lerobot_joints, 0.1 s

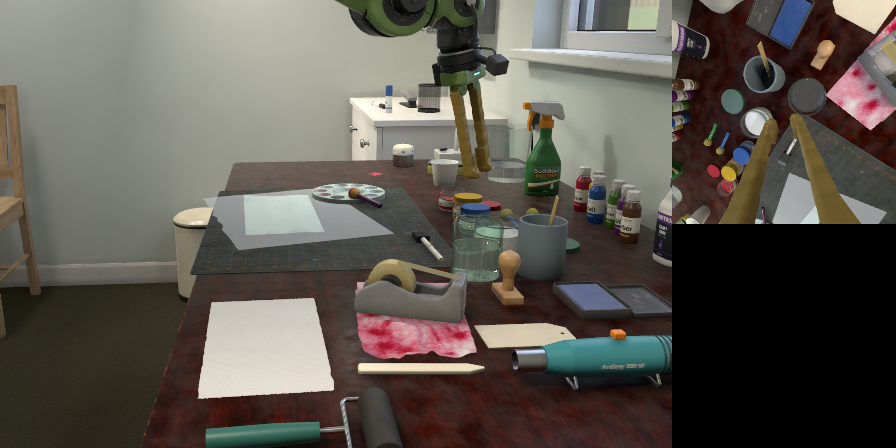R joints 27 42 114 -1 76 -114, 856 -425 175, 19 -12 -97, -98 5 -20, 20. Torso joints 180. Camera -133 -969 386, 73 62 -27, 65 -76 0
{"j1.pos": 27.5, "j2.pos": 42.4, "j3.pos": 114.4, "j4.pos": -0.7, "j5.pos": 76.3, "j6.pos": -114.0, "grip.pos": 21, "t1.pos": 180.0}

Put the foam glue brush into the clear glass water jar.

{"j1.pos": 28.0, "j2.pos": 43.8, "j3.pos": 114.9, "j4.pos": 4.1, "j5.pos": 79.2, "j6.pos": -107.9, "grip.pos": 24, "t1.pos": 180.0}
